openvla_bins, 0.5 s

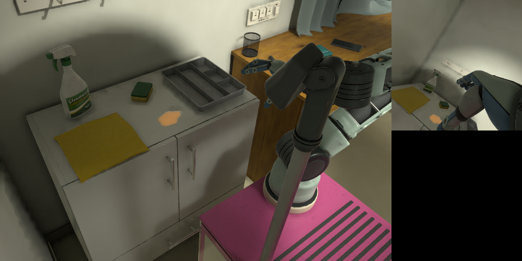R 151 -106 814, -63 39 67, -54 -84 -1, 81, tips 13 -10 103, 18 89 104, 3 89 105, -11 90 102, -24 88 86. Camera 1592, 2 -74 -67

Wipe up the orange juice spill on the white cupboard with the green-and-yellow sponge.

56 109 182 148 166 96 255 128 128 128 128 128 128 128 128 128 128 128 128 128 128 128
